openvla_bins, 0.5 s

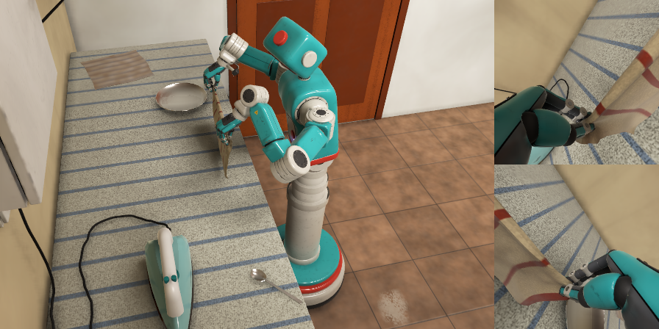R -113 -246 1527, -1 75 66, -98 11 -15, 0, tips 10 25 83, 13 34 83, 4 32 83, -8 28 80, -17 30 72. L -62 -71 1330, -2 76 66, 98 -11 15, 0, tips 11 -24 83, 16 -31 82, 5 -30 83, -8 -28 81, -17 -30 72. Camera 994, 1 -75 -66

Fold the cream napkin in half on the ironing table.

175 129 144 129 121 122 0 128 128 128 128 128 128 128 128 128 128 128 128 128 128 128 183 128 144 129 121 122 2 128 128 128 128 128 128 128 128 128 128 128 128 128 128 128
